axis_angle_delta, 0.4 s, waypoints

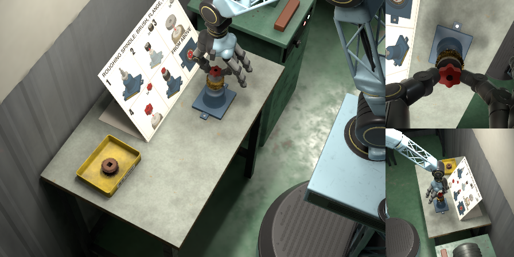R 572 -52 175, 0 0 -100, -98 -20 0, 26, tips 0 -26 175, 30 100 175, 0 24 177, -30 94 177. Camera 135 1018 1656, 23 -48 -85, -90 -43 0

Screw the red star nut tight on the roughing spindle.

position: 0.0 0.1 0.2; rotation: 0.01 0.01 1.00 0.5; gripper: 2.9; thumb: 0.0 -0.2 0.0; index: 0.0 0.0 0.0; middle: 0.0 0.1 0.0; ring: 0.0 0.0 0.0
